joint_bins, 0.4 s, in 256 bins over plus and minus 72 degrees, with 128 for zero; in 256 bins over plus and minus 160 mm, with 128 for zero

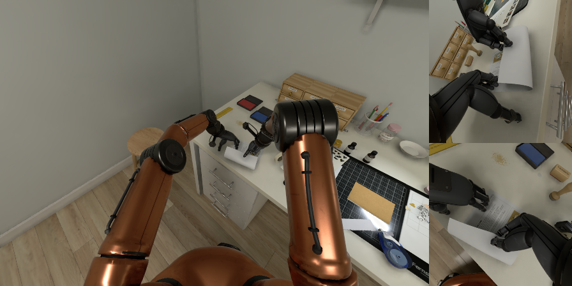R joints -18 54 -37 90 39 33 10, 554 -155 45, -23 57 -79, 69 -47 -54, 0, tips 12 33 105, 14 46 106, 5 36 60, -8 34 53. L joints -6 84 17 38 -3 51 -72, 622 -80 14, 0 2 -100, -18 98 2, 75, tips 13 4 104, 18 -83 106, 3 -83 106, -10 -84 102. Torso joints 32. Camera 58 -1 670, 67 -2 -74, -2 -100 0

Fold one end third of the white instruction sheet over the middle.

129 121 140 146 132 87 114 39 128 121 128 128 133 129 128 128 129 128 128 128 128 128 128 128 128 128 128 240 128 128 128 128 128 128 128 128 128 128 128 128 128
